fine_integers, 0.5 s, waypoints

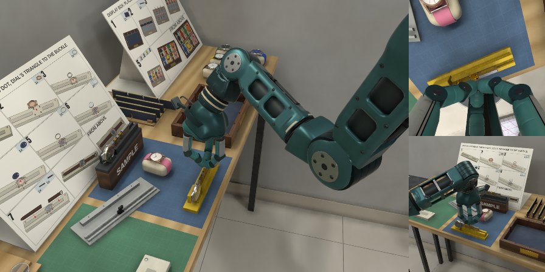R 438 -128 69, 0 0 -100, -74 -67 0, 0, tips 0 -7 151, 9 5 151, -6 4 152. Base. Camera 166 464 665, 33 -71 -63, -91 -43 0
43829,-12754,6924,28682,-12764,30,0,0,-661,15126,860,496,15076,-608,351,15202,0,0,0

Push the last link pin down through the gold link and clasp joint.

44189,-12812,6717,28682,-12761,46,58,0,-460,15025,677,206,14933,-508,151,15103,0,1,0
